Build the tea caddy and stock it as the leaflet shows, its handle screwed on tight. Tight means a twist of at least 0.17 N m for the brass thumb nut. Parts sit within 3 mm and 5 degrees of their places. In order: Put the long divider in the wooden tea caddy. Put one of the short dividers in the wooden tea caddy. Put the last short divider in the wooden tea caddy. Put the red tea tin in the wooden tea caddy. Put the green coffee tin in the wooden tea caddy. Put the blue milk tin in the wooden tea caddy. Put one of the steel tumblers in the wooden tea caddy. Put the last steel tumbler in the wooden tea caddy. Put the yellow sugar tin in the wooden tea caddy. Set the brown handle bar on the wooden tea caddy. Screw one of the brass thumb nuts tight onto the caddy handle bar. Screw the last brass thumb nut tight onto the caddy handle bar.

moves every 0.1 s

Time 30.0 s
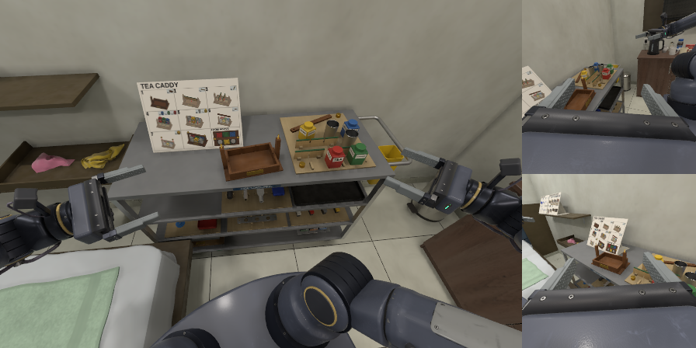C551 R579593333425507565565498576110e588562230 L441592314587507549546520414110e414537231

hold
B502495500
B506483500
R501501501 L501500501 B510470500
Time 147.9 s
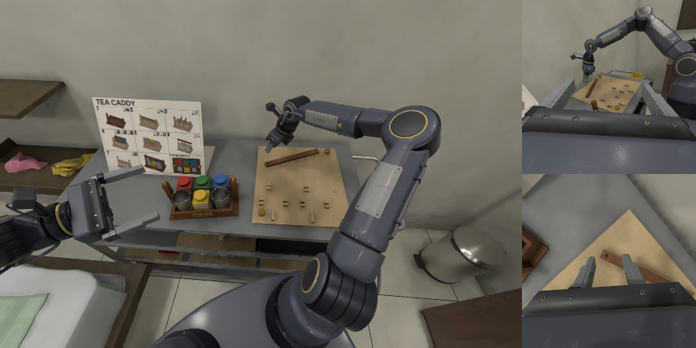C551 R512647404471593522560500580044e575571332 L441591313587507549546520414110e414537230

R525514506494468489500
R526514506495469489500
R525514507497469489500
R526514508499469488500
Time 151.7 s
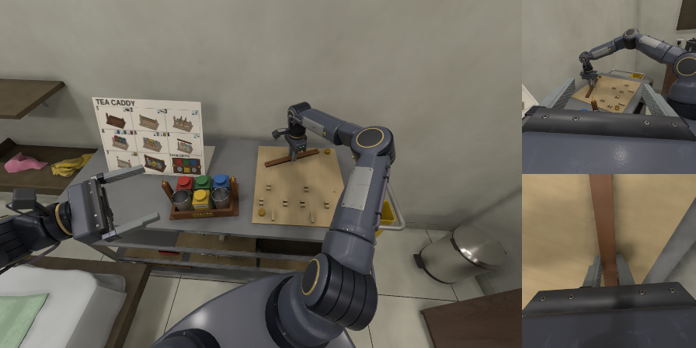C551 R535671412500600500467500594023e570593345 L441591313587507549546520414110e414537230

R495488496500501500500
R488477491
R476472484501502500500
R466473478500503500500
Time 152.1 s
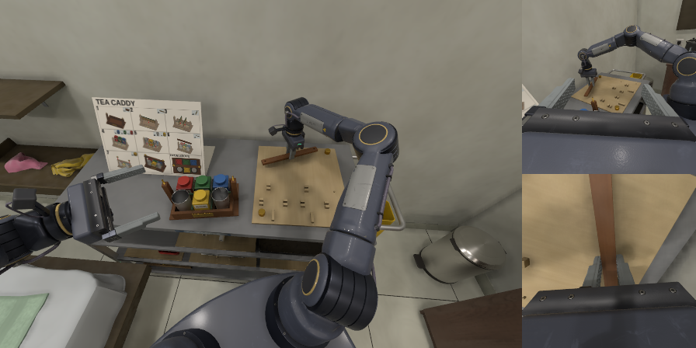C551 R530663409500600500469500595023e570587343 L441591313587507548546520414110e414537230

R460475474500503500500
R457477472500504500500
R456479472500504500500
R456480472499504500500
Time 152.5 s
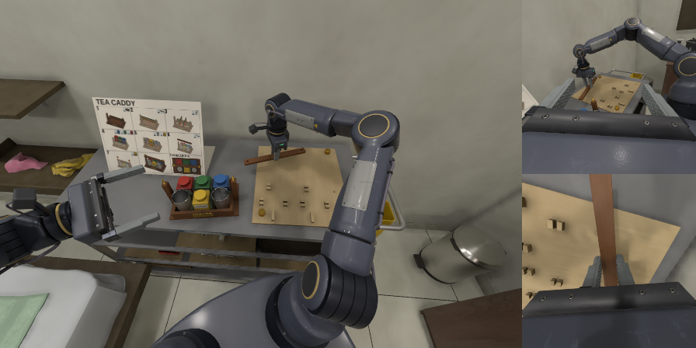C551 R512654398501600500474500597023e564579342 L442591313587507548546520414110e414537230

R456480472500504500500
R455480471500504500500
R456480471500504501500
R456480472500504501500
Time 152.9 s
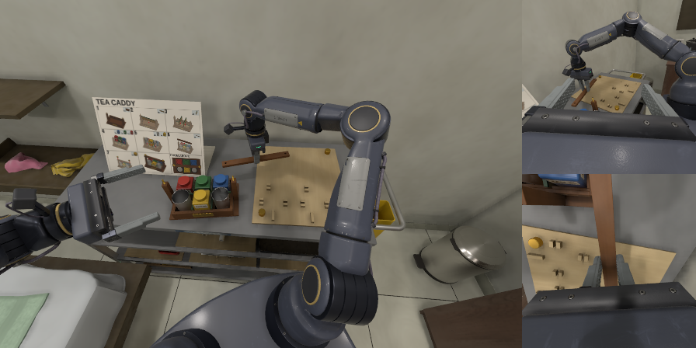C551 R493645386500600500480500598023e556573341 L442591313587507549546520414110e414537230

R456480472500504500500
R456480471500504500500
R456481471500504500500
R456481472500504500500
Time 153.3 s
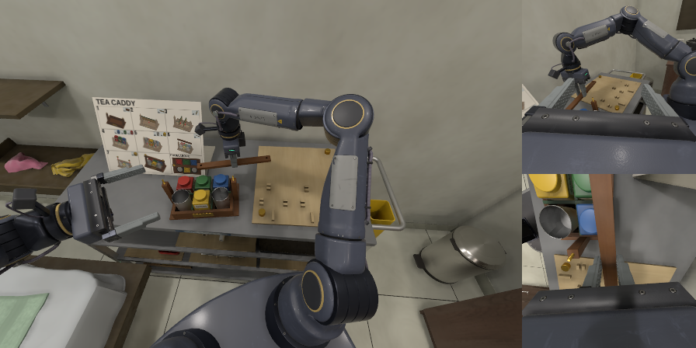C551 R476638375500600500485500599023e544569341 L442592313587507549546520414110e414537230

R456482472500503500500
R456483471500503500500
R458489473500504500500
R462497475500504501500
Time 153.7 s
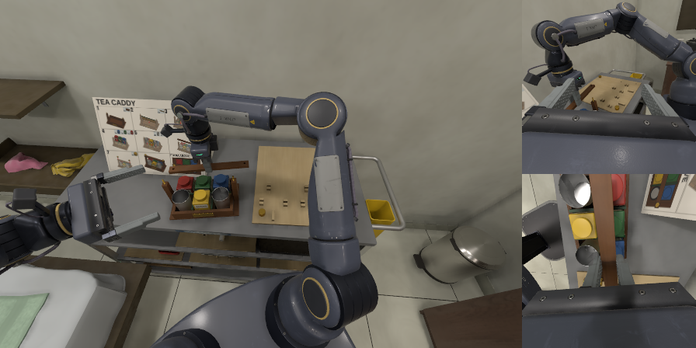C551 R455631363501600500491500600023e529567340 L442591313587507549546520414110e414537230

R473506482
R486512490500501500500
R495510496
hold
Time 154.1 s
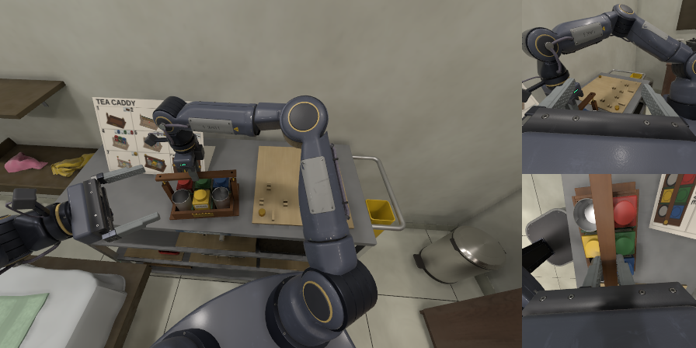C551 R447635357501600500494500600023e522569340 L442592313587507549546520414110e414537230

R501499499
hold
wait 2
R502499500
hold
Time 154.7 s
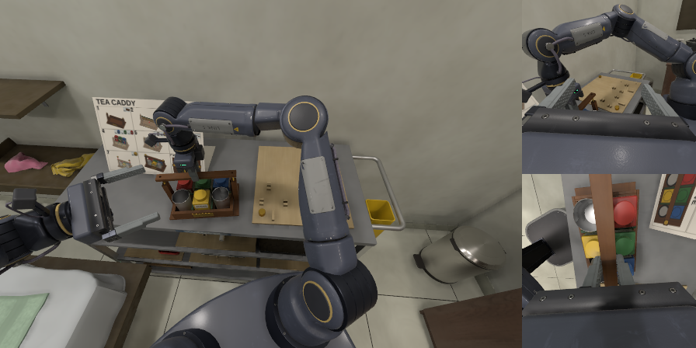C551 R447635358501600500494500600023e523569340 L442592313587507549546520414110e414537230

R502499500
hold
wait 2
R501501499
R501503499500500501500
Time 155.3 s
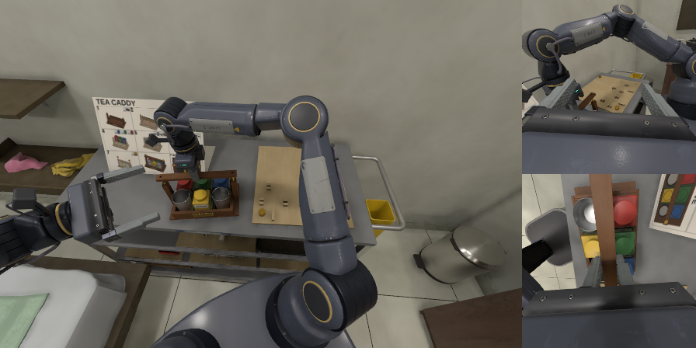C551 R447635358501600500494500600023e523569340 L442592313587507549546520414110e414537230

R501504499
R501504499
R501504499
R501504499
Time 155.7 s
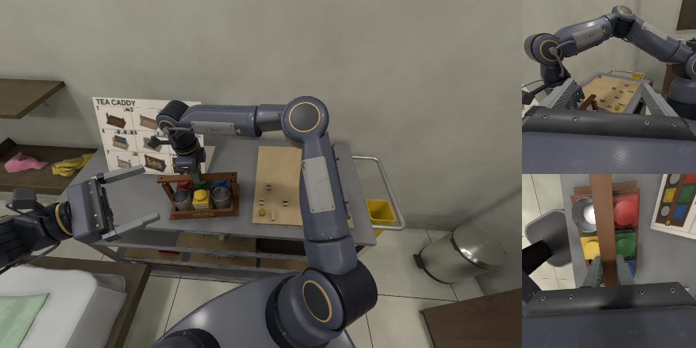C551 R447637358500600500494500600023e523570341 L442592313587507549546520414110e414537230

R501504499
R501504499
R500504499
R500504499
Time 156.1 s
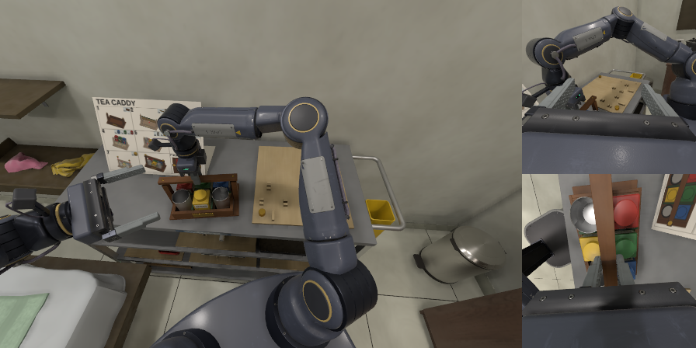C551 R447639358500600500494500600023e523571341 L442592313587507549546520414110e414537230

R501504499
R501504500
R501504500
R501504499
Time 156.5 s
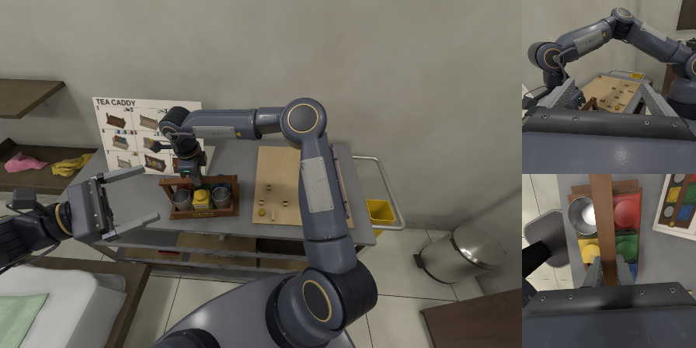C551 R447641358500600500494500600023e523571341 L442592313587507549546520414110e414537230

R501502499
hold
hold
R501501499500500500516
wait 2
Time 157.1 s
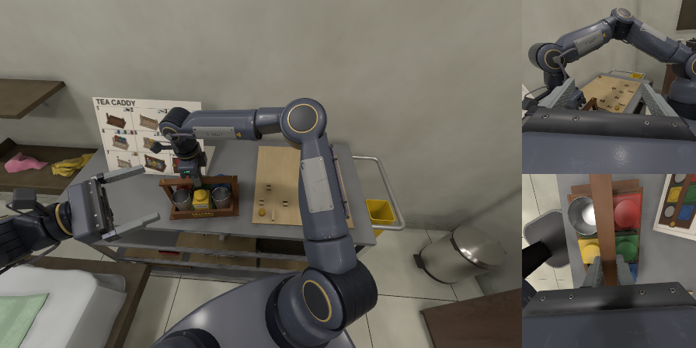C551 R447642358500600500494500600030e523572342 L442592313587507549546520414110e414537230

hold
hold
hold
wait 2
R504487499500499500500 L496500496497494500500
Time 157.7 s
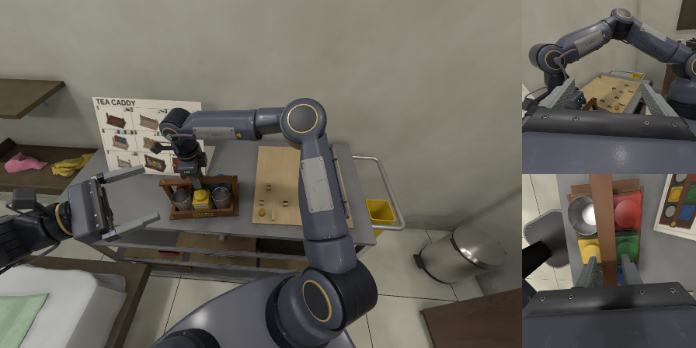C551 R447642357500600500494500600039e523572342 L442591313587507549546520414110e414537230

R509476497500497500500 L492501492494488501500
R524473492500491501500 L490500489492484502500
R538480489500486501506 L489501490492483502500
R547489488500483500500 L488501490492483501500
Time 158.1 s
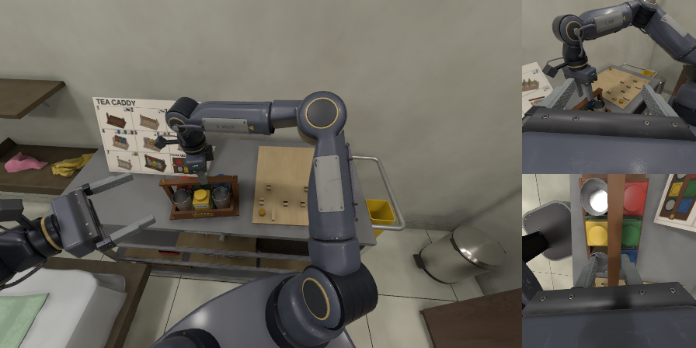C551 R456633355499600500482500598039e533566339 L437592310575514565563513424110e420536215

R550496487500481500500 L487501490491483501500
R550501486500480500500 L488501489491483502500
R551504486499480499500 L488501489491483502500
R549509486499482499500 L487501489492483501500
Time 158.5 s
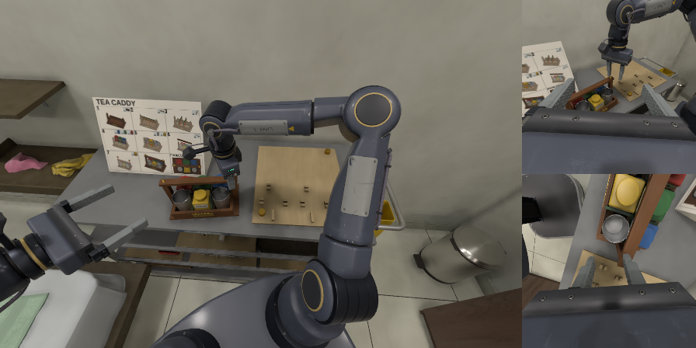C551 R477633350499600500455500589045e552560333 L431593306557525579580505441110e428539199

R547515487500482500500 L486502489492482501500
R542523488500484500500e535501487 L487502488491483502500
R537531489500486500500 L487501487491483502500
R527539492499490500500 L487501487492483502500
